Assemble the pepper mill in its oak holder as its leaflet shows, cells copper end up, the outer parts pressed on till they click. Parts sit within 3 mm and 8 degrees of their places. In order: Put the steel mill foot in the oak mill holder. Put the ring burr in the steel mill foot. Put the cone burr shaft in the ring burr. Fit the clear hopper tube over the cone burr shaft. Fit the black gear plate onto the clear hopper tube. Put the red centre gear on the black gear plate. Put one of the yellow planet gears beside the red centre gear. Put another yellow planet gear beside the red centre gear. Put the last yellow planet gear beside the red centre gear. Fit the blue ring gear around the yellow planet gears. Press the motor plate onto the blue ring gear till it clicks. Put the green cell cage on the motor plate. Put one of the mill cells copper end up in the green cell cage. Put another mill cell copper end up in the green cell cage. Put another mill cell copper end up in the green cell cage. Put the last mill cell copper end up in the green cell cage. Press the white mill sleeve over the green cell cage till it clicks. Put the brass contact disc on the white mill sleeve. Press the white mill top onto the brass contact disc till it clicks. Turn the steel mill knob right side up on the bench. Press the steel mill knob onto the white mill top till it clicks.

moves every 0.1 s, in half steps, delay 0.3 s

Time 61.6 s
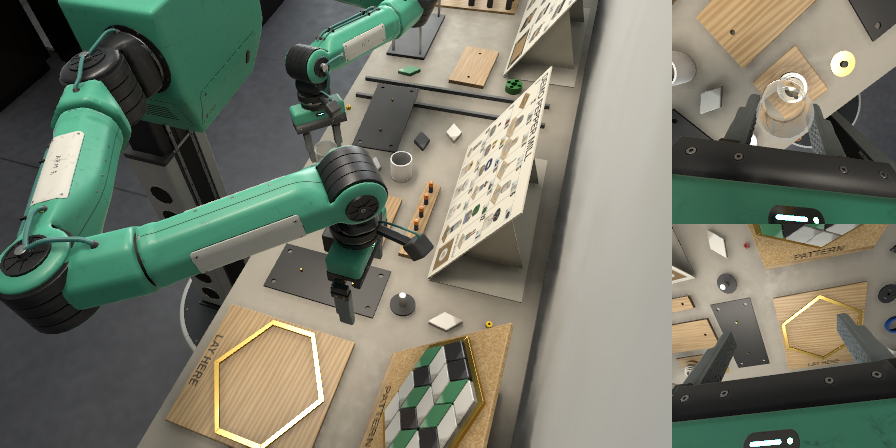C550 R490670361500600500464500407110e400624339 L468710474507598481405500468051e523665558

L498534504
L498532501
L499530503
L499526503
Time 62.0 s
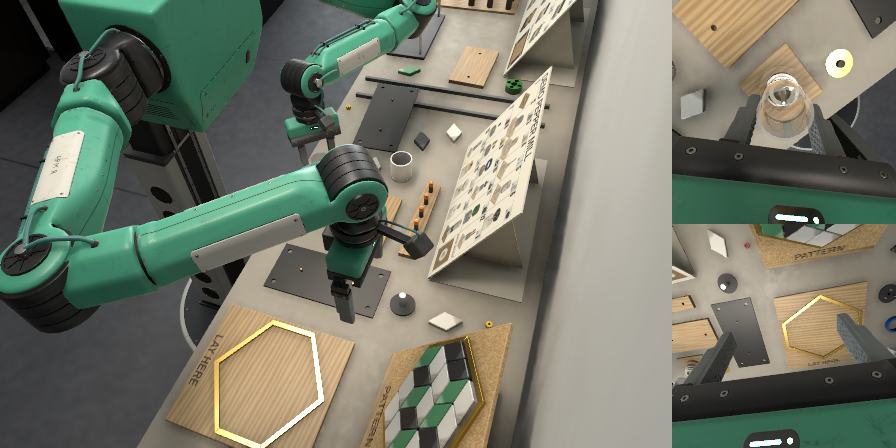C550 R490670362500600500464500407110e400624339 L465717473506598480405500468051e521670555

L499524503
L499520503
L499514503
L499506503
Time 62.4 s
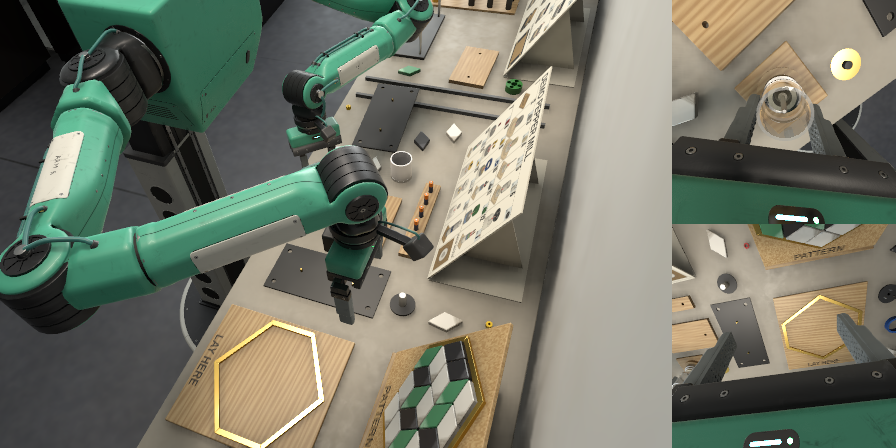C550 R490670362500600500464500407110e400624339 L465724473506598480405500468051e519674557

hold
hold
hold
hold
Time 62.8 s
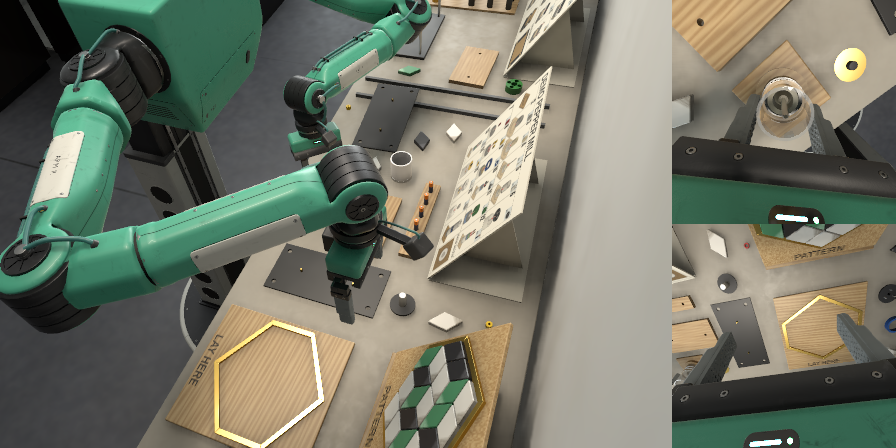C550 R490670362500600500464500407110e400624339 L466727473506598480405500468051e519675557

L499500503
L500500504
hold
L499498503
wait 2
L497506499
L496514498
hold
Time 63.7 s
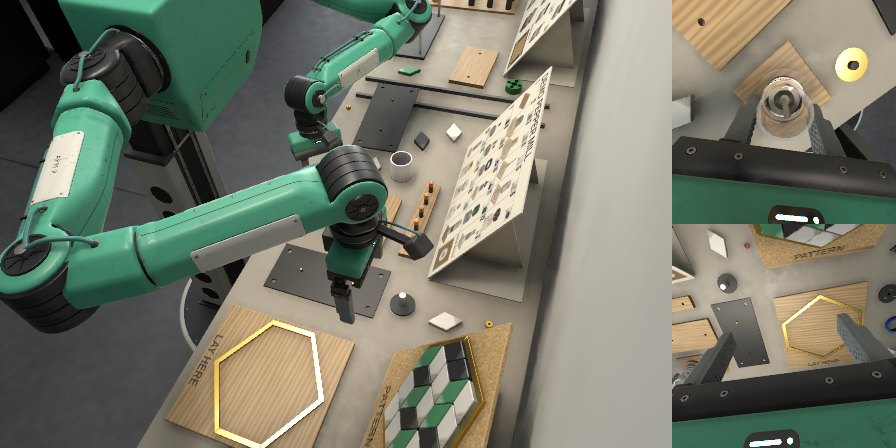C550 R490670362500600500464500407110e400624339 L466727474506598480405500468051e519675558

hold
hold
L498504504
L497504507
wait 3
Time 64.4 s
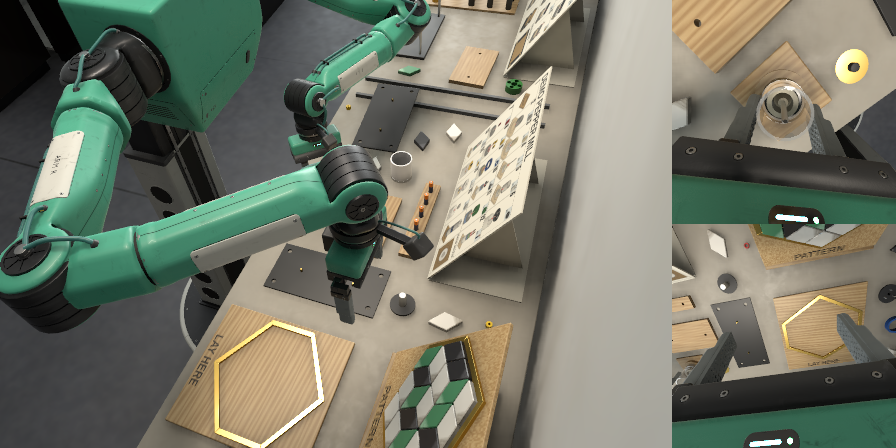C550 R490670362500600500464500407110e400624339 L466728473507598480405500468051e518676557

L498504508
hold
L498504508500498500500
Le502494499
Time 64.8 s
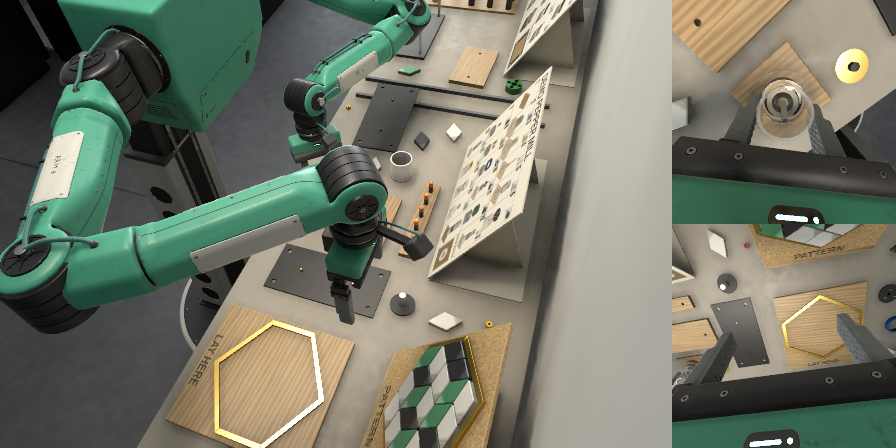C550 R490670362500600500464500407110e400624339 L466728473507598480405500468051e518676558

L497500507
hold
hold
L499504506
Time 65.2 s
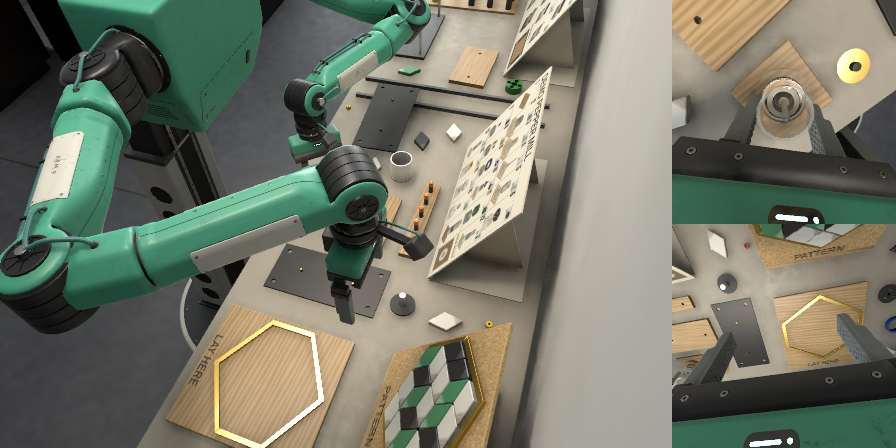C550 R490670362500600500464500407110e400624339 L466729473507598479405500467051e518676559

L499508506
L499508506
hold
hold
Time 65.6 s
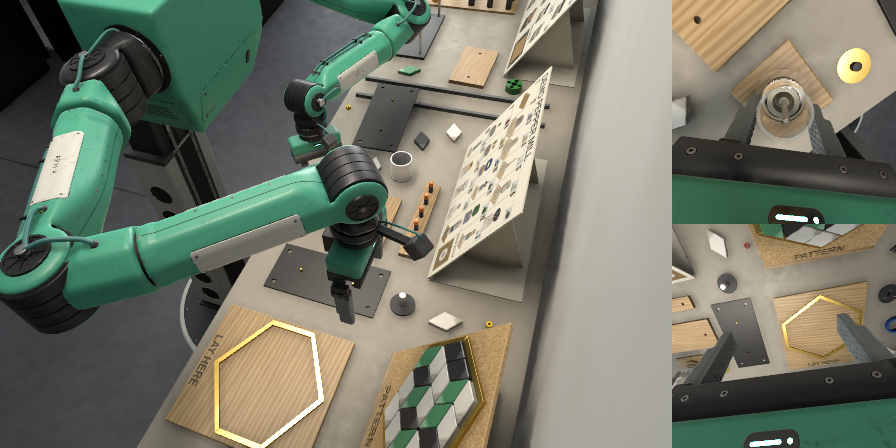C550 R490670362500600500464500407110e400623339 L466730473507598479405500467051e518676558

L499500506
L497498507
L497496507
L497494507
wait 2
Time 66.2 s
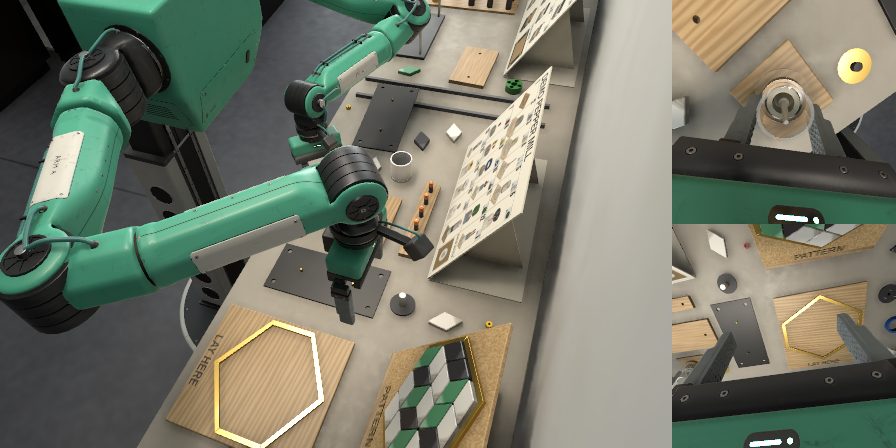C550 R490670362500600500464500407110e400624339 L466730473507598479406500467051e518676558

L498496504
hold
hold
L498498504
L498500504
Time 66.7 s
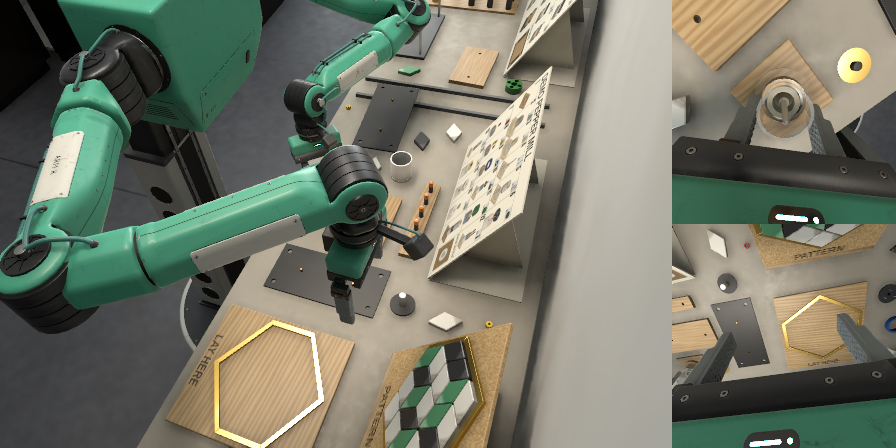C550 R490670362500600500464500407110e400623339 L465729474507598480406500467051e518676558

hold
L499500503500500500514
L499500503500500500510
hold
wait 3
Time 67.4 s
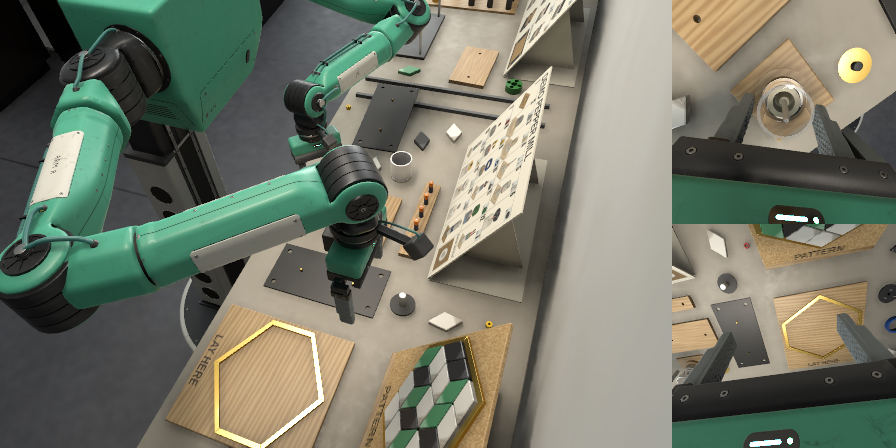C550 R490670362500600500464500407110e400623339 L466730474507598480406500467061e518676558

R485514488500506500500 L498476504
R472532470500512500462 L498450504
R455550450500518500500 L503424508
R445558438499520498500 L511414517e525448506
R439568432499524498500 L534426543506496501500
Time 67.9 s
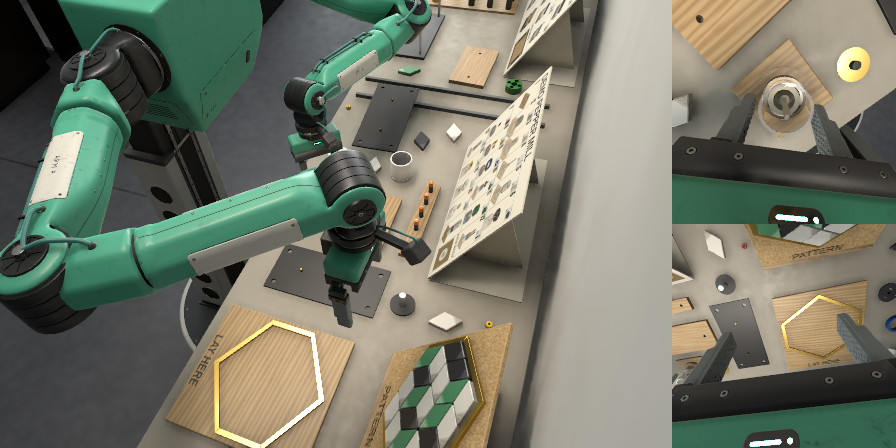C550 R488672360500600500461500408110e399624339 L466727474507598480406500467061e518676558

R440570434500526500500 L553450566509494504500
R439572437500526500500 L570478582510492505500
R441570435500526500500 L576496585509492506500
R440570434500526500500 L576504585509490504500
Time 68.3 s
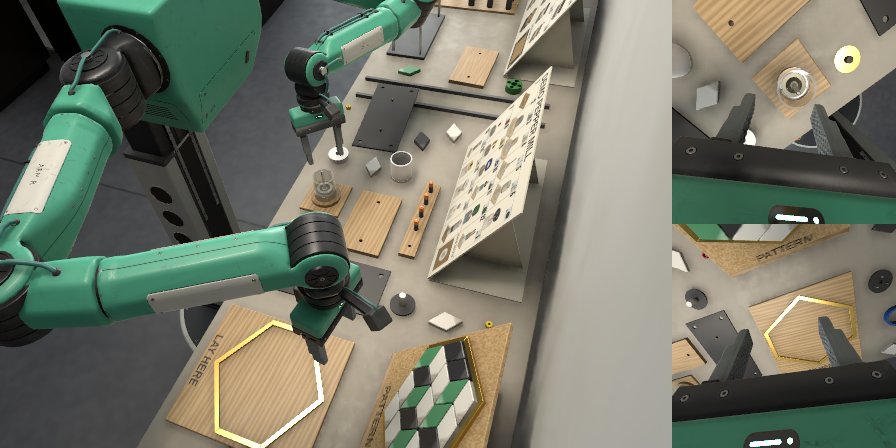C550 R477685346500600500447500415072e386628338 L470711479507598482406500466061e523666560

R441572431500526500500 L576504585509490504500
R439572429497524499500 L577504586509492504500
R442568430497524499500 L580502587509492504500e464456600
R441568431500526500500 L577504586509492504500e463458584
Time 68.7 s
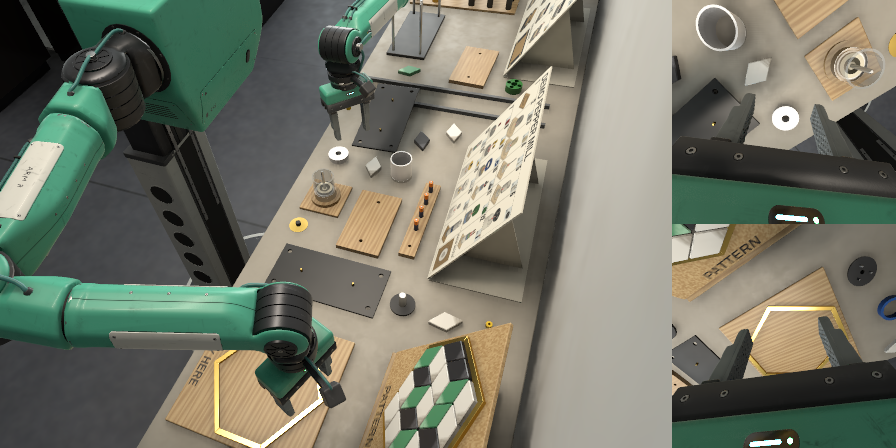C550 R465701332500600501432501426072e374631339 L486710496504599489408499460061e521658585

R439570432500526500500 L571506583509492504500
R442568437498526501500 L561506571508492502500
R450566446497524499500 L549504556508494502500
R466558465499516498500 L528502534
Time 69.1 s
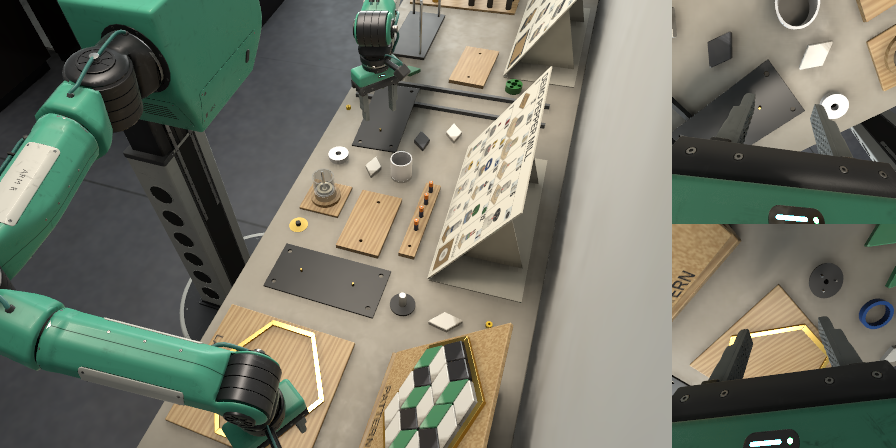C550 R454714319500600501421500438072e367633340 L500711511502600495410499455061e513650606

R478546480
R491524494
R496506498
hold
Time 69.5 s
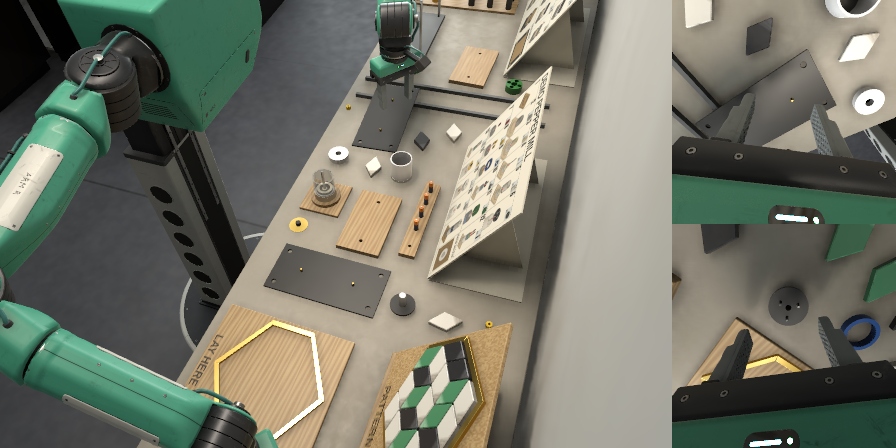C550 R444728308500600500413500452072e365635340 L511712523500600500412500452061e508646615

hold
hold
hold
hold
R501498502
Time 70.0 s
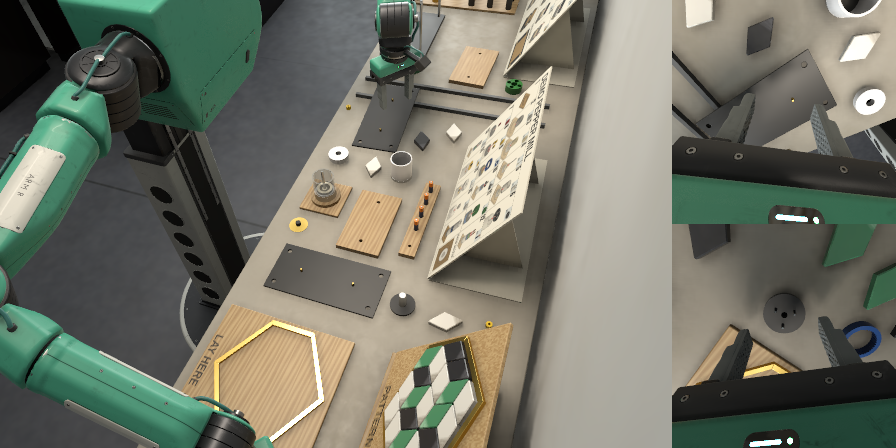C550 R443732306500600500412500452072e366635340 L511712523500600500412500452061e508646615

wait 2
R499496503
hold
R498506501e512498497
R497526495
R500536493
R500538496
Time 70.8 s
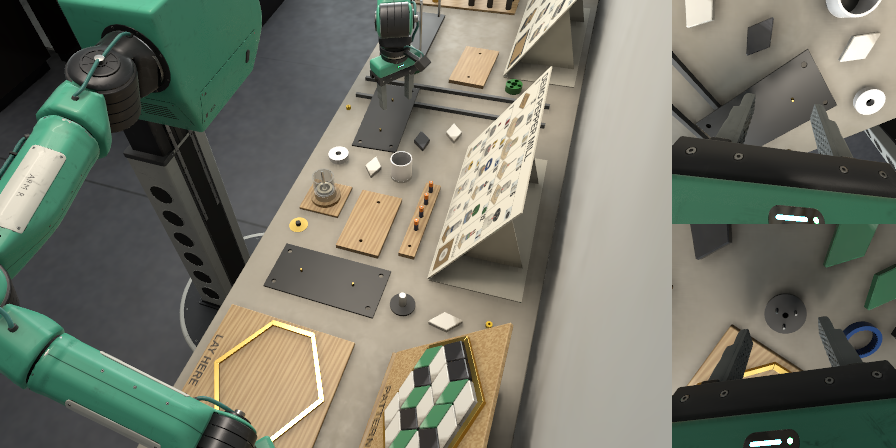C550 R443732306500600500412500452072e366636340 L511712523500600500412500452061e508646615

R500524500
R498510504
R498500504
hold
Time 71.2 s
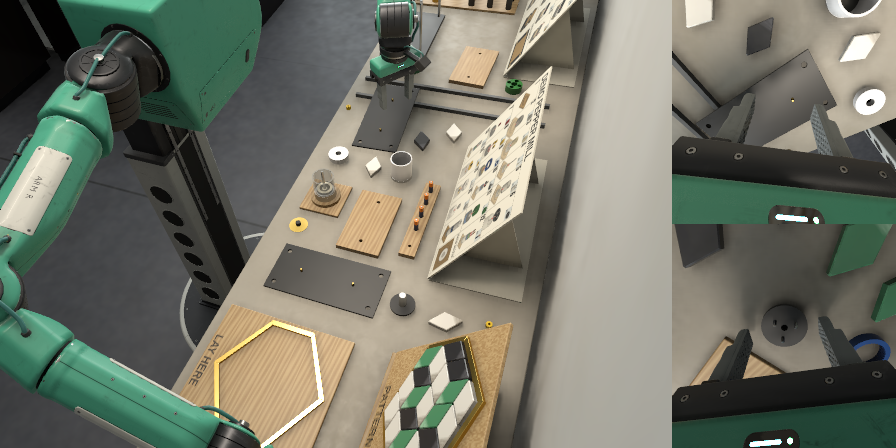C550 R443738305500600500412500452072e370637340 L511712523500600500412500452061e508646615

R498496501500500500460
R499496503500500500460
R499496503500500500460
R498498501500500500460
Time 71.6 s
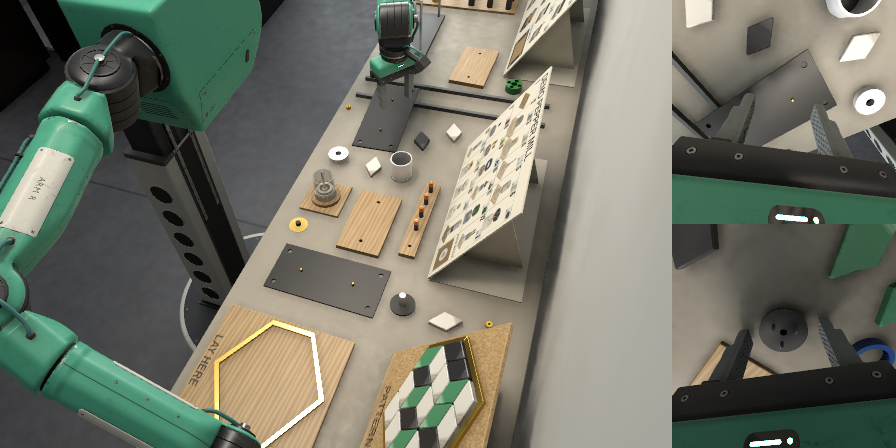C550 R443740305500600500412500452072e370637340 L511712523500600500412500452061e508646615

R498498501500500500490
R499498503500500500490
R499496503498500501490
hold
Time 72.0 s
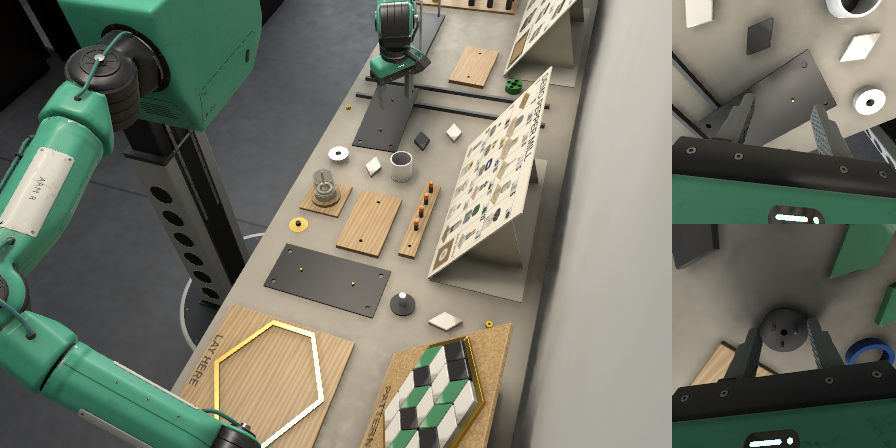C550 R443740305500600500412500452050e370637340 L511712523500600500412500452061e508646615

R499498503500500500500
hold
hold
hold
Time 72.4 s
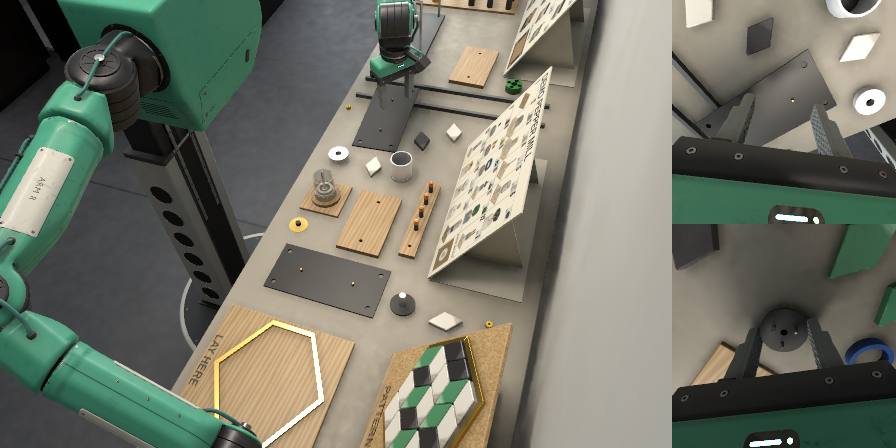C550 R443740305500600500412500452050e371637340 L511712523500600500412500452061e508646615

hold
R499474503
R500448507
R501428528500496500500
R503424554500492500500
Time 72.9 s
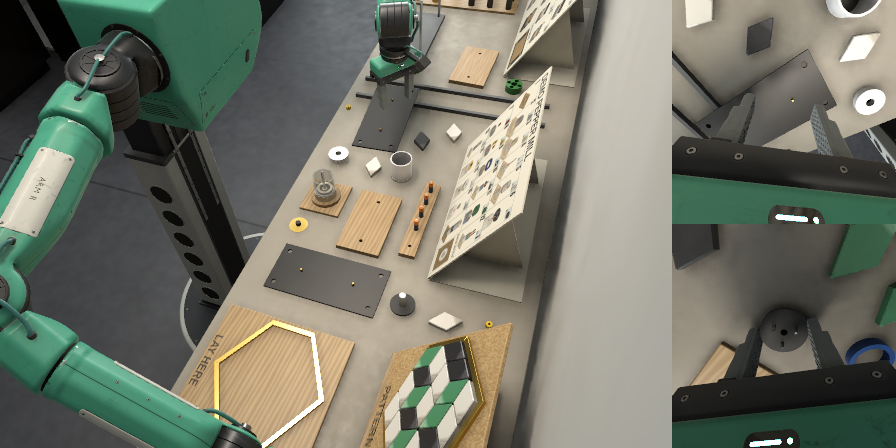C550 R443740305500600500412500452050e371637340 L511712523500600500412500452061e508646615

R506442586500486500500
R512466606500482500500
R513482615500480500500
R514486614500480500500
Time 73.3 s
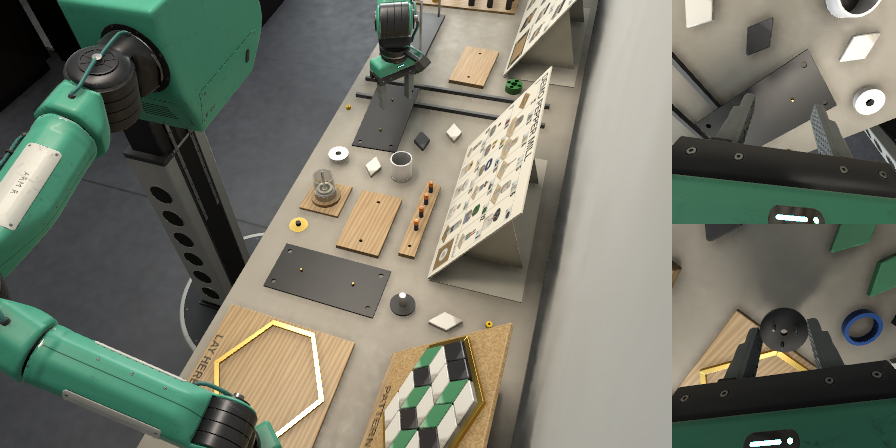C550 R444728310500600500414500449050e364634340 L511712523500600500412500452061e508646615

R510488611503480501500
R510490611503482501500
R511490613502482499500
R514492614500480500500
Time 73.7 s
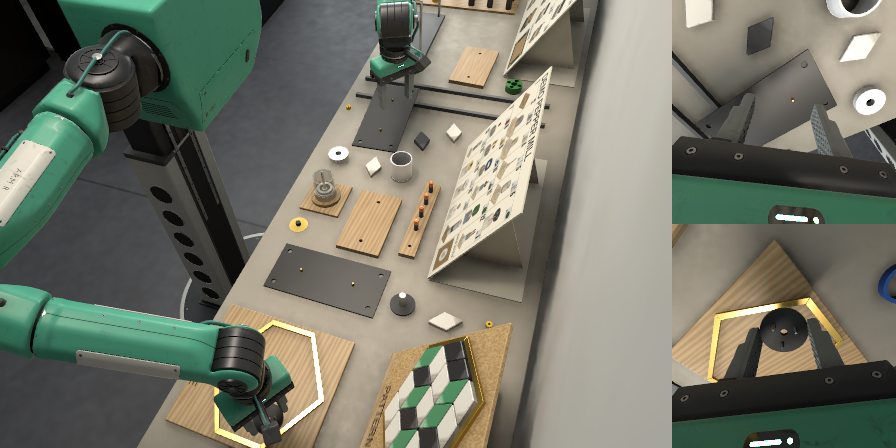C550 R447722335500600499423500437050e360632341 L511712523500600500412500452061e508646615

R514494614500480500500e539504490
R513496615500480500500
R514492614500482500500
R511492613501482502500
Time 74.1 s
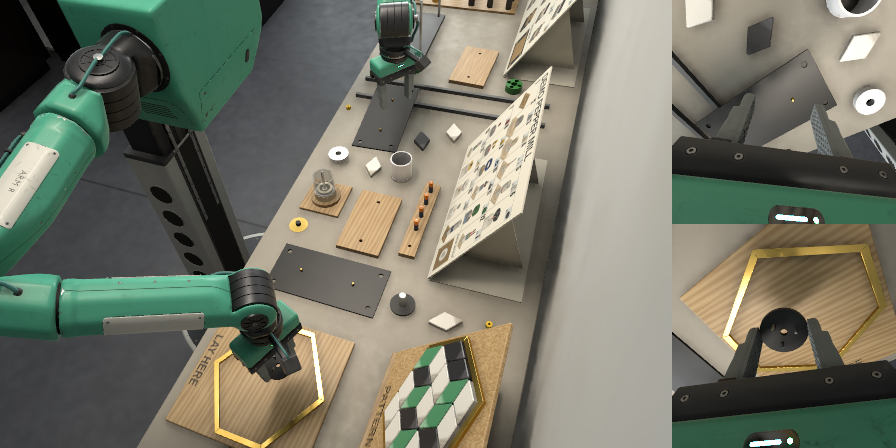C550 R450721358500600500432500427050e363634341 L511712523500600500412500452061e508646615

R511490613503480501500
R510488614502480499500
R511488616500480500500
R514490614500480500500e601518503
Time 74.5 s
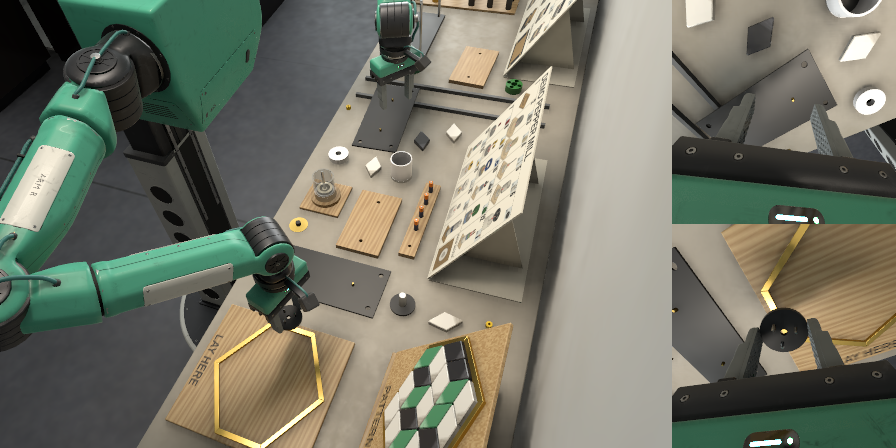C550 R453720382500600499443499418050e374636339 L511712523500600500412500452061e508646615

R516488613500480500500
R517486610500482500500
R516486613502482499500
R515488611502480499500
